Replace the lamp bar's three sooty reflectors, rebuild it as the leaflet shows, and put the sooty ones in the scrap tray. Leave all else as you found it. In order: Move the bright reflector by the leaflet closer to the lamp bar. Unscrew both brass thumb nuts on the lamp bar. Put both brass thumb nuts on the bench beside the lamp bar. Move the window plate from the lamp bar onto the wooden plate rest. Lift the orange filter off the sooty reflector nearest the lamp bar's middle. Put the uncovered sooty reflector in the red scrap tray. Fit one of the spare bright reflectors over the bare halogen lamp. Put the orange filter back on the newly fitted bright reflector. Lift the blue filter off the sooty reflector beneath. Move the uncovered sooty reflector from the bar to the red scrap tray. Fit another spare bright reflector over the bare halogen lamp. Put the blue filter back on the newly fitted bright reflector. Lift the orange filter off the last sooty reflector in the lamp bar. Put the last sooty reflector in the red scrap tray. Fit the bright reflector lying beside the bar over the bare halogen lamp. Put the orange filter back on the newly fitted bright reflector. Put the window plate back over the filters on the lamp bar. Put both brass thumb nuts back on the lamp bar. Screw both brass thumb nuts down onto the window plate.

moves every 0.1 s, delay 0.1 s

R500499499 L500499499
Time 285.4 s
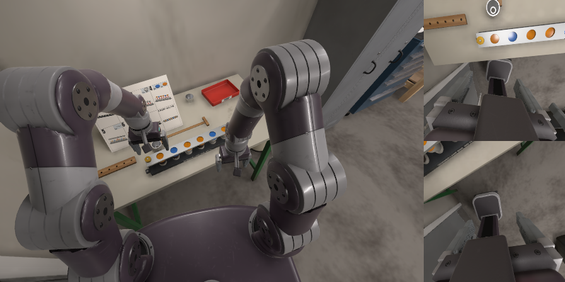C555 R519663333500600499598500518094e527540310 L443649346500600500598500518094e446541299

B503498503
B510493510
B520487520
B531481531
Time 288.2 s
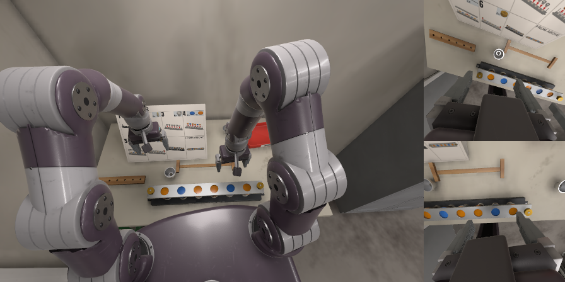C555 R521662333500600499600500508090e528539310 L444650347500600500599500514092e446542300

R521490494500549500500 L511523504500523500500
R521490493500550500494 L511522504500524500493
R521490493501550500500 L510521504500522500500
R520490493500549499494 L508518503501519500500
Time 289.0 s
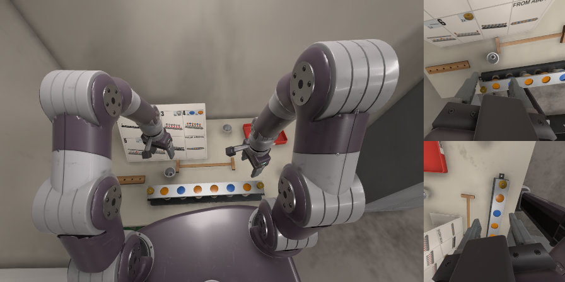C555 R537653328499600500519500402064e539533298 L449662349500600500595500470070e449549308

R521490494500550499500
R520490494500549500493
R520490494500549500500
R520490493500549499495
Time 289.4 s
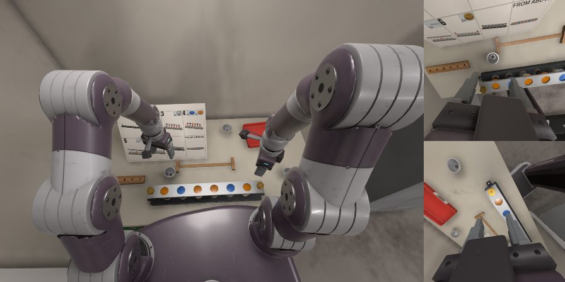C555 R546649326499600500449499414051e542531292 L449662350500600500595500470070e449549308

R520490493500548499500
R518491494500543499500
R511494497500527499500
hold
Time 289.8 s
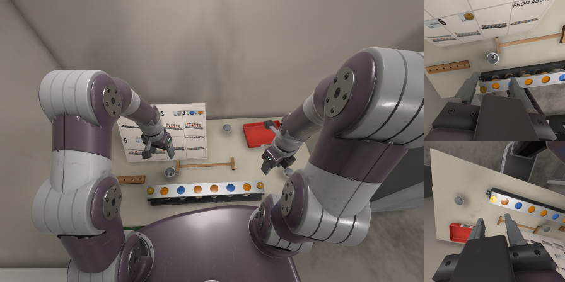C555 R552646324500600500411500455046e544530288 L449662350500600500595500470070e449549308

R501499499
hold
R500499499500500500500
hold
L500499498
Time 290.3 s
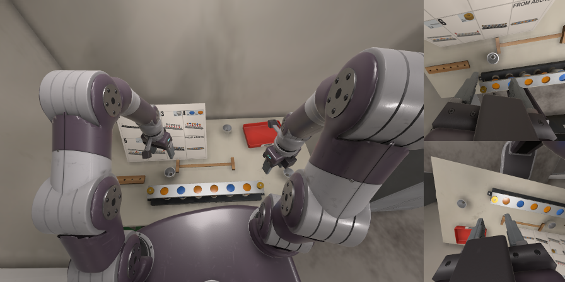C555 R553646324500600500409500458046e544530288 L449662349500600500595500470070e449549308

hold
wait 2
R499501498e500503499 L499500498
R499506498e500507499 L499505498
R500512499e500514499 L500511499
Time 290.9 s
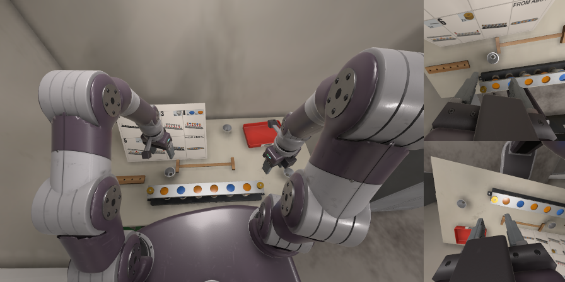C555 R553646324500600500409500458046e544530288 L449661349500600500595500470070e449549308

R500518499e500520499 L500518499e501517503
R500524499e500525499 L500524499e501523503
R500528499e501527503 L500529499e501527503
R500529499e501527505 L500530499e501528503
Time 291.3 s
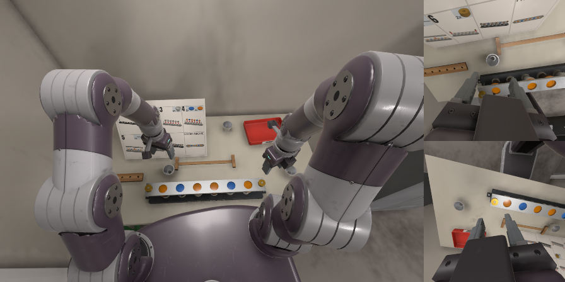C555 R553648324500600500409500458046e544531288 L449663349500600500595500470070e449550309

R500525499e501524502 L500525499e500525501
R500523499e500523500 L500523499e500523500
R499523498e500523500 L499522498e500523500
R499522498e500523499 L499521498e500523499
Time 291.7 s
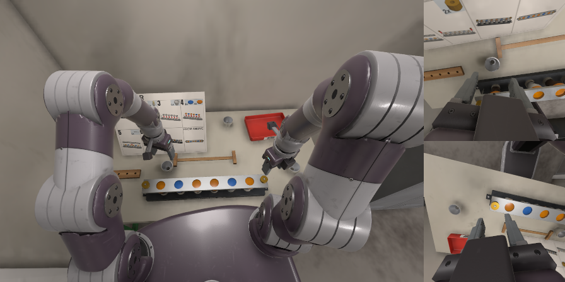C555 R553649324500600500409500458046e544530289 L449664349500600500595500470070e449549310

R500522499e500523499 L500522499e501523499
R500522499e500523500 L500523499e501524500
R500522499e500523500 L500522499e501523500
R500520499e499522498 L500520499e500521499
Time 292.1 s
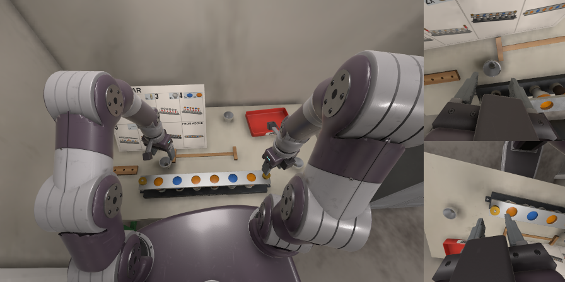C555 R553649324500600500409500458046e544531289 L449664349500600500595500470070e449550309

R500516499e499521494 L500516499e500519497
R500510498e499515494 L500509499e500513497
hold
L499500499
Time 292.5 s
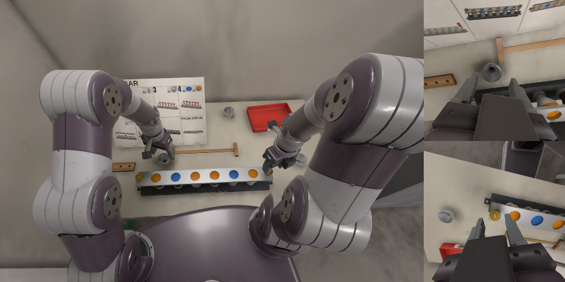C555 R553647324500600500409500458046e544531287 L449662349500600500595500470070e449549308

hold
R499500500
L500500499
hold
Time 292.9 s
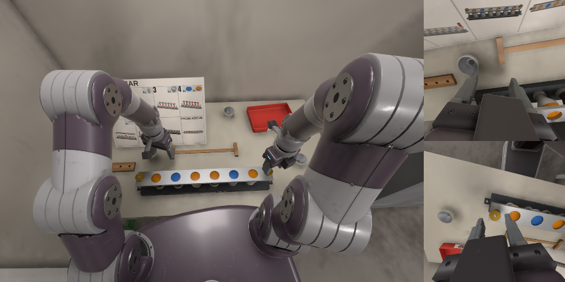C555 R553647324500600500409500458046e544531287 L449662349500600500595500470070e449549309

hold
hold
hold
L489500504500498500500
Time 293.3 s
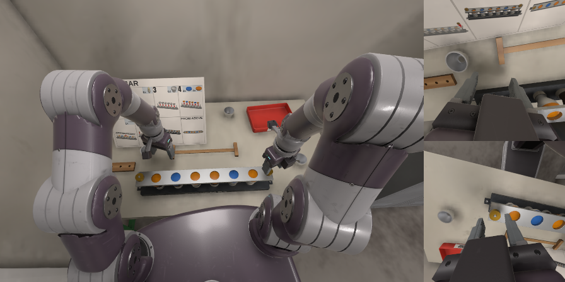C555 R553647324500600500409500458046e544531288 L449662349500600500595500470070e449549309

L477500509500497500500
L470501513500496500500
L469502513500496501500
L471505512501496501500
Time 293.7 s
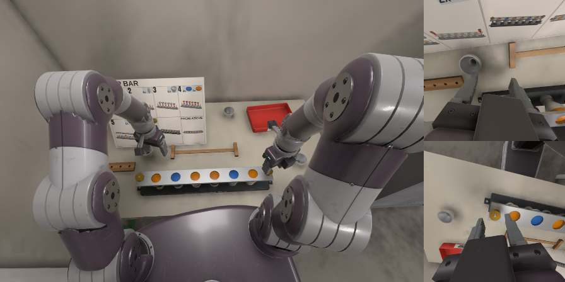C555 R553647324500600500409500458046e544531287 L439663354500600500597500475070e443552311

L476509510501497500500
L486516506500498500500
L494521502
L499519499
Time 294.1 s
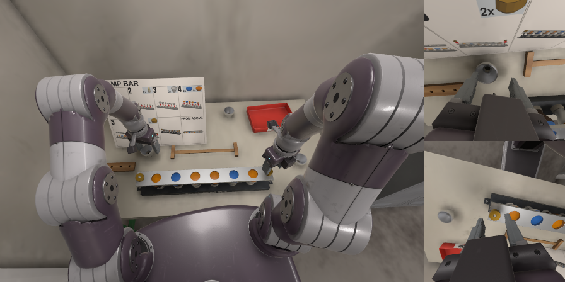C555 R553647324500600500409500458046e544531287 L432669357501600499598499478070e438558316

L500513499
L502511497
hold
hold
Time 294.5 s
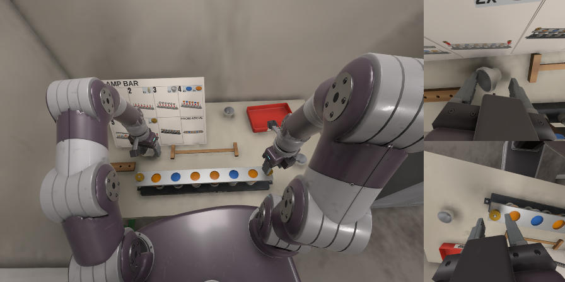C555 R553647324500600500409500458046e544531287 L432673357500600500598500478070e438560317

hold
hold
hold
hold
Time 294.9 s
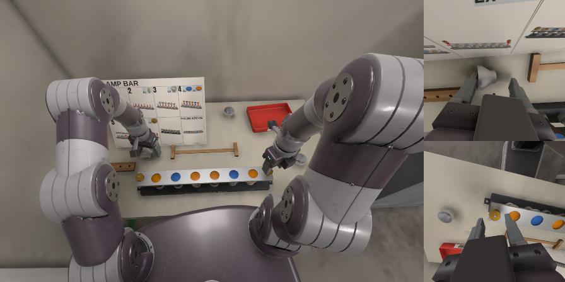C555 R553647324500600500409500458046e544531287 L432673357500600500598500478070e438560318

hold
hold
hold
hold
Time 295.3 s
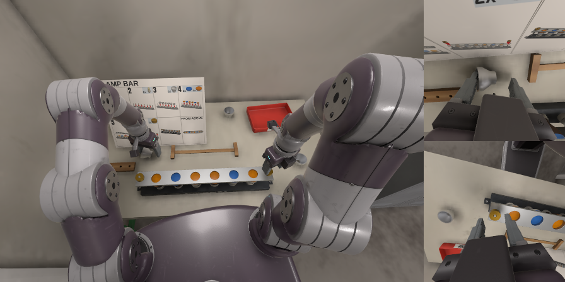C555 R553647324500600500409500458046e544531287 L432673357500600500598500478070e438560317

hold
L503498497
L506497495
L508496495
L508496497
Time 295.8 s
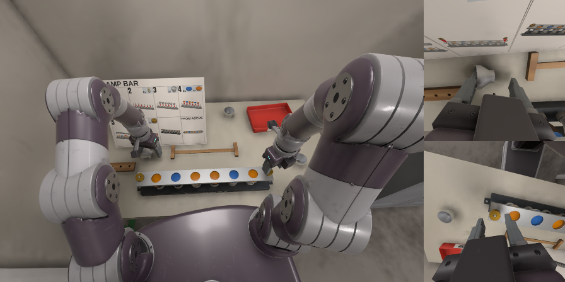C555 R553647324500600500409500458046e544531287 L433673356500600500598500478070e439559317

L509497498
L509497498
L509498497
L509498497
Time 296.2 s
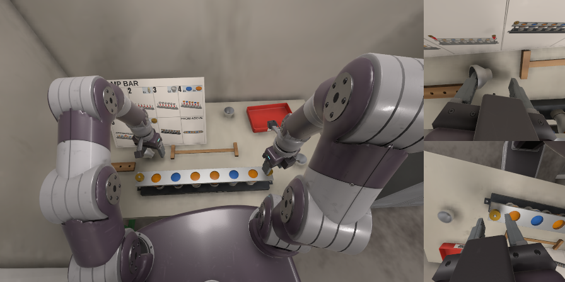C555 R553647324500600500409500458046e544531287 L438672355500600500598500478070e442558316

L509499498
L509500498
L509501497
L509501497
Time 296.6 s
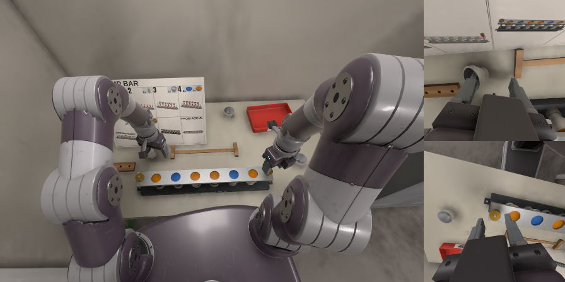C555 R553647324500600500409500458046e544531287 L441672355500600500598500478070e444557316

hold
L502497499
L500487499
L499478499
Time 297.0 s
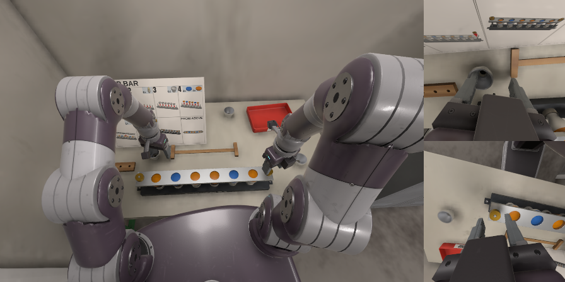C555 R553647324500600500409500458046e544531287 L443670354500600500598500478070e445556315

L492477501
L485482503
L480490504
L479496504
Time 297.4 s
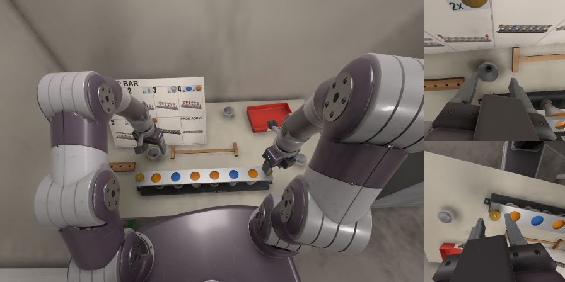C555 R553647324500600500409500458046e544531288 L438663356500600500598500478070e442552312

L486499502
L495500500
hold
hold
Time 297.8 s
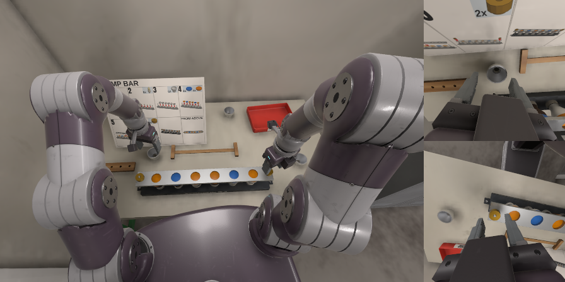C555 R553647324500600500409500458046e544531287 L434663356500600500598500478070e440553312

hold
hold
L503507498
L506515497
L504520497501500501500
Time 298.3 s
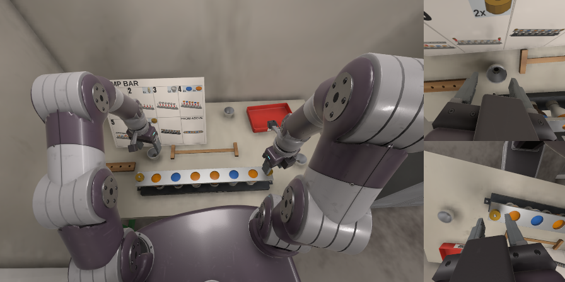C555 R553647324500600500409500458046e544531288 L435665356500600500598500478070e441555314

L501520498
L500515498
L500509499
L500504499
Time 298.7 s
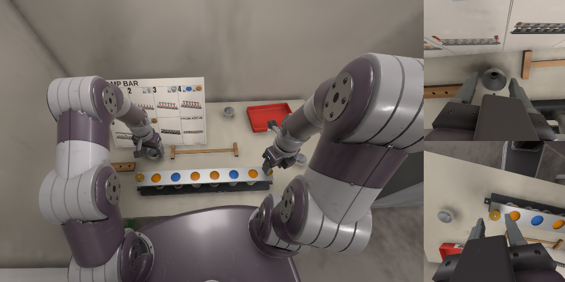C555 R553647324500600500409500458046e544531287 L436672356499600500598501478070e441559316

hold
hold
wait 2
L500499499500500500460
L500499499500500500460
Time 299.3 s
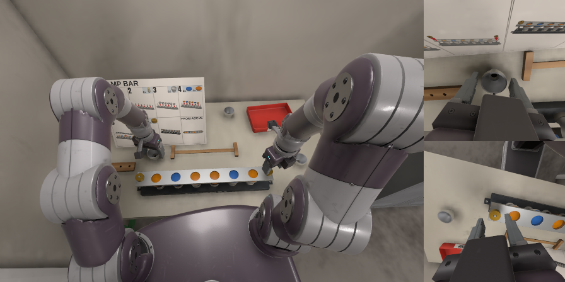C555 R553647324500600500409500458046e544531287 L436673356499600500598501478070e441559317

L500499499500500500460
L500500499500500500490
L500494499500500500490
L501485499500500500490
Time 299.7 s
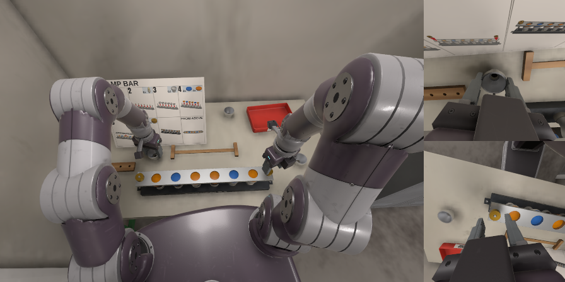C555 R553647324500600500409500458046e544531287 L436672356499600500598501478052e441558316

L508482496
L521486490500501500500
L534493485500503500500
L544497481500504499500
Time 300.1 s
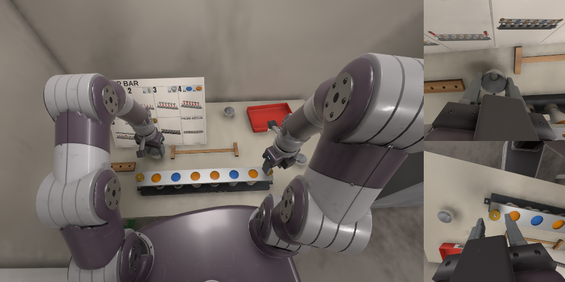C555 R553647324500600500409500458046e544531288 L444667353499600501597501476052e446553312

L549499479499504499500
L550501479499503499500
L545505481500503499500
L535508484500503499500
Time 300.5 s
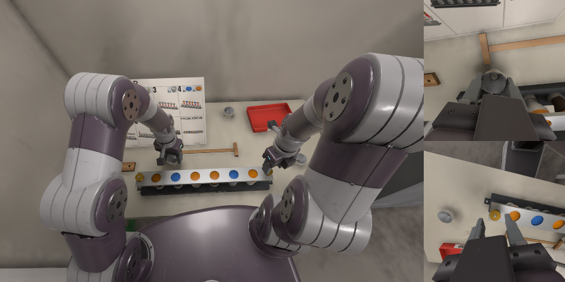C555 R553647324500600500409500458046e544531288 L464668345499600500596501472052e458552309

L522511490
L509514495
L502512499
hold
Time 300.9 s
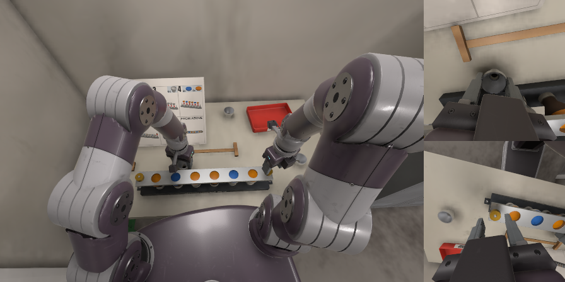C555 R553647324500600500409500458046e544531288 L470673342500600500595500470052e462555311

hold
hold
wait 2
L499501499500500500519
hold
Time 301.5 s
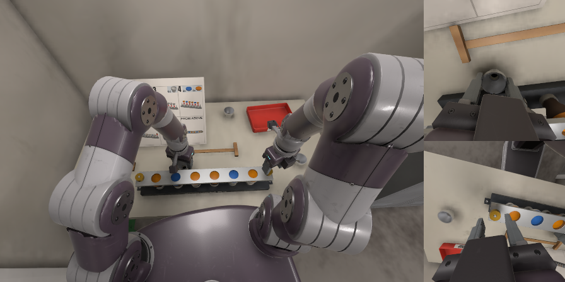C555 R553647324500600500409500458046e544531288 L470673342500600500595500470060e462555311

hold
hold
L500492499
L500480499
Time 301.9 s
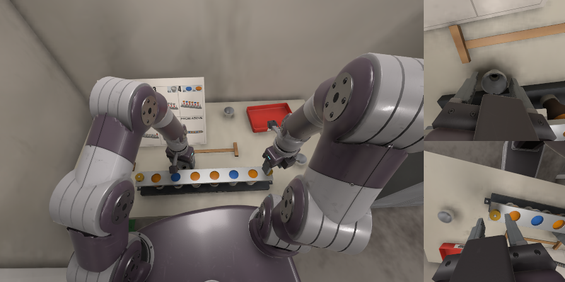C555 R553647324500600500409500458046e544531287 L469674342500600500595500470071e462555311

L499469498500505500497
L497464497500514500500
L490464493500525500496
L480468488500535500500
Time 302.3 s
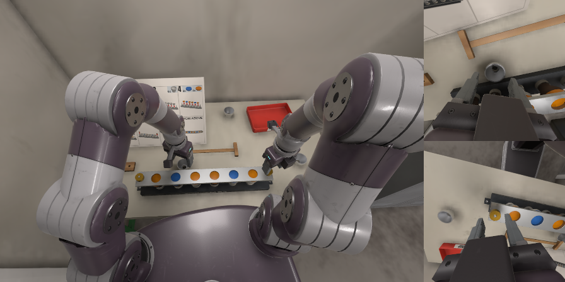C555 R553647324500600500409500458046e544531288 L468659341500600501588501453064e459545302

L472475482499541500495
L467481478499543500500
L465485477499543500495
L463488476500543500500
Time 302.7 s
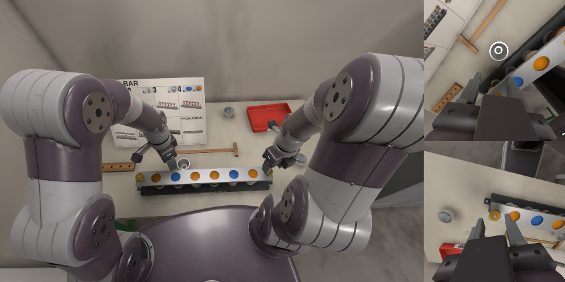C555 R553647324500600500409500458046e544531288 L455650333501600500545500411054e451538292

L463491476500543501496
L463492476500543501500
L466492478499540501497
L472493481499534501500
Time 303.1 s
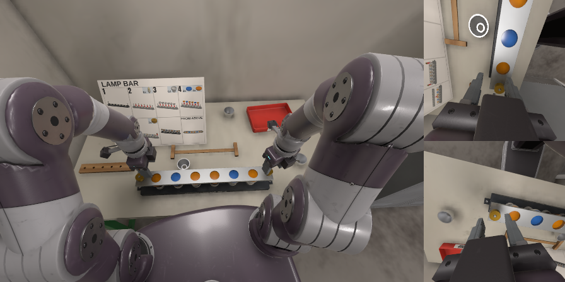C555 R553647324500600500409500458046e544531288 L440647324501600501486501401047e445534283

L481495487500523501500
L490498494500511501500
hold
hold
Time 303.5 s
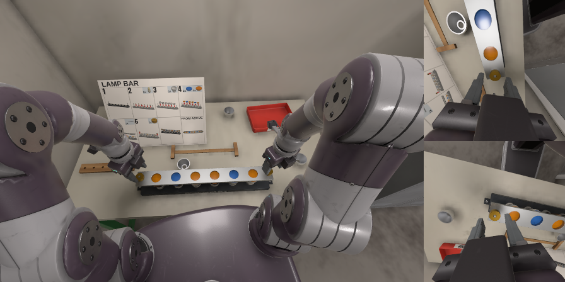C555 R553647324500600500409500458046e544531288 L435646321500600501466501406047e443533280

hold
L500499499
hold
hold
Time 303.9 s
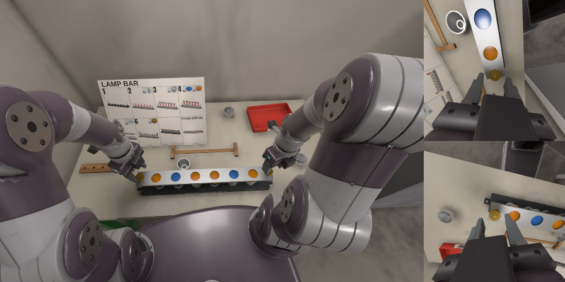C555 R553647324500600500409500458046e544531288 L435646321500600500466500406047e443533280

hold
hold
hold
L500500500
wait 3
R499508500 L497508499
R498516500 L495516499
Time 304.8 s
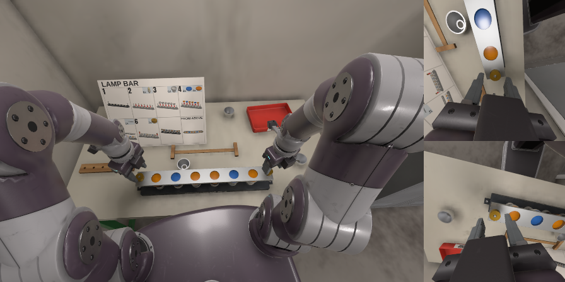C555 R553647324500600500409500458046e544531288 L435646321500600500466500406047e443533280

R498521500 L497521499
R499521500 L499521499
R500516499 L500517499
R500509499 L500510499
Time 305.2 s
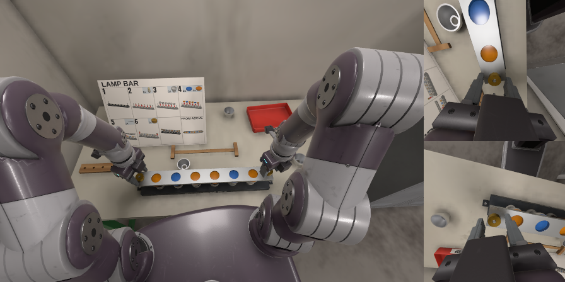C555 R552656324500600500409500458046e546535298 L434655320500600500466500406047e441538288

R500504499 L500504499
hold
hold
hold
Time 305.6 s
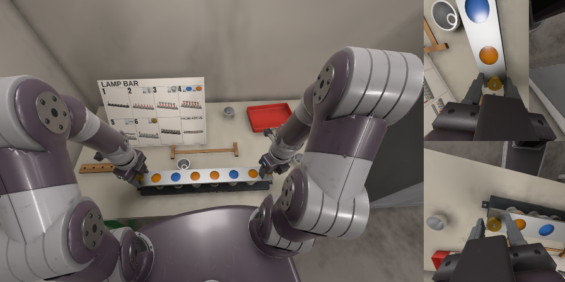C555 R552658324500600500409500458046e546536299 L434657321500600500466500406047e441538289

hold
hold
hold
R500498499
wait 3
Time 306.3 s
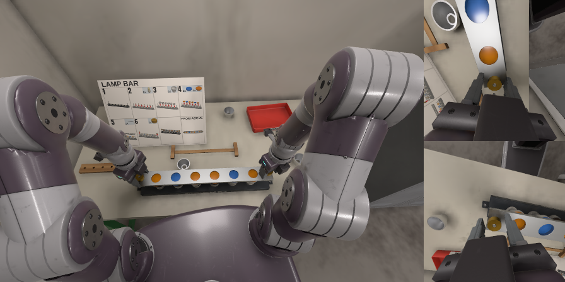C555 R552657324500600500409500458046e546535299 L434657321500600500466500406047e441538289

R500500499500500500460 L500500499500500500460
R500499499500500500460 L500500499500500500460
R500499499500500500460 L500500499500500500460
hold
R499499499500488500500 L500500500500488500500
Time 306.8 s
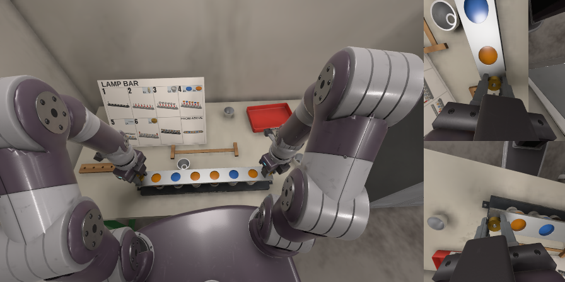C555 R552658325500600500409500458027e546535299 L434657320500600500466500406027e441538289

R499499499500467500500 L500500500500466500500
R499499499500451500500 L500500500500450500500
R499499499500445499500 L500500500500445500500
R499499498500444499500 L500500500500444500500
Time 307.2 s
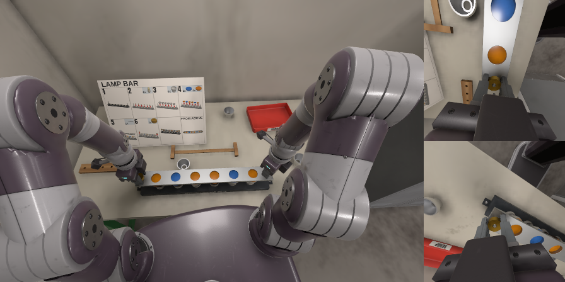C555 R552658325500600500441500419027e546535299 L434657320500600500516500401027e440538289

R498499498500444499500 L500500500500444500500
R498499498500444499500 L500500499500444500500
R498499498500444499500 L500500499500443500500
R498499498500444500500 L500500499500443500500
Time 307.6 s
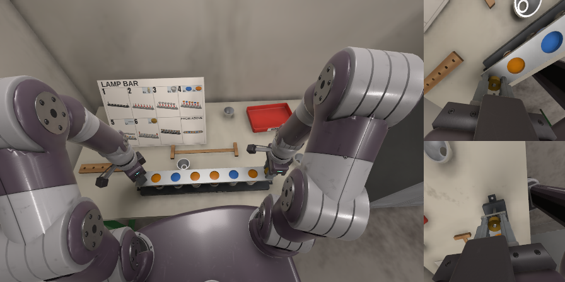C555 R552658325500600500517500402027e546535299 L434657320500600500583500444027e440538289

R498499497500444500500 L500500499500444500500
R498499497500444499500 L501500499500444500500
R499499497500444499500 L501499499500444500500
R499499497499444499500 L501499499499444500500
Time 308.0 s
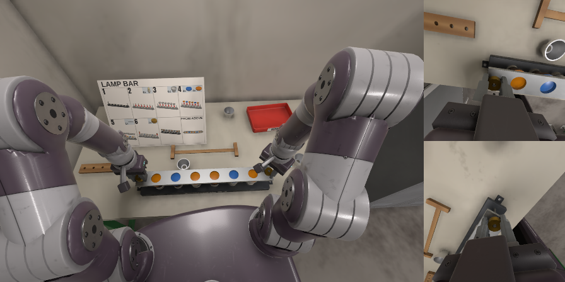C555 R552657325500600500577500436027e546535298 L434657320500600501599500512027e441538289

R499499497499445499500 L501499499499444500500
R499499497499445499500 L501499499500444500500
R499499496499444499500 L501499499500443500500
R500499496500444499500 L502499499500443500500
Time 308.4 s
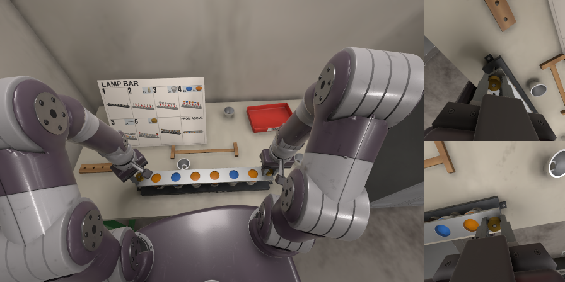C555 R552657325499600500598500521027e546535299 L434657320500600500552500586027e441538289

R500499497500444499500 L502499499500444500500
R500499497500444499500 L502499500500444500500
R500499497500444498500 L502499500500444500500
R500499497500444498500 L502499500500444500500
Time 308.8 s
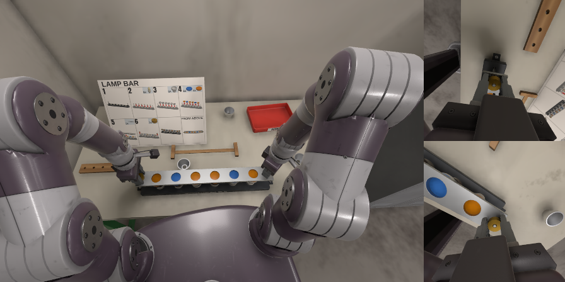C555 R552657325499600500552501585027e547536299 L434657320500600501473500596027e441538289

R500499497500444499500 L502499500499444500500
R500499497500444499500 L502499500499443500500
R501499498500444499500 L502499501500443500500
R501499498500444499500 L501499501500456500500
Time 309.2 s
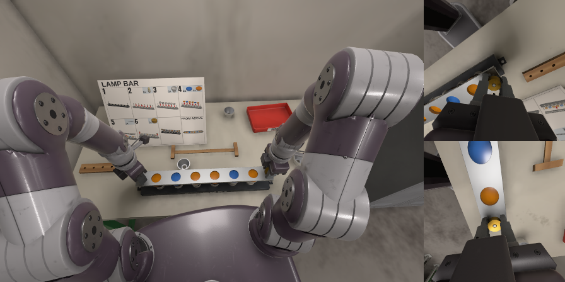C555 R552657325500600500475500597027e546535299 L434657320500600500412500547027e441538289

R501499498500445499500 L501499501500478500500
R500499498500457499500
R500499498500477499500
hold
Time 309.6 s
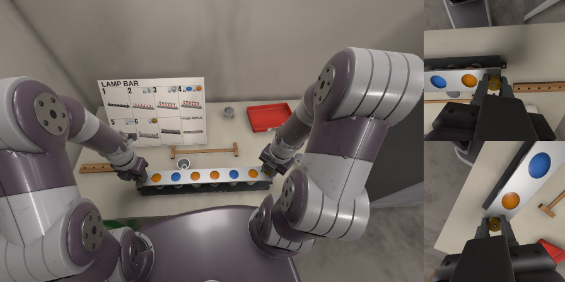C555 R552657325500600500420500560027e546535299 L434657320500600500402500519027e441538289

R500499499500499500500
hold
hold
hold
R500499499500500500511 L501499501500500500511
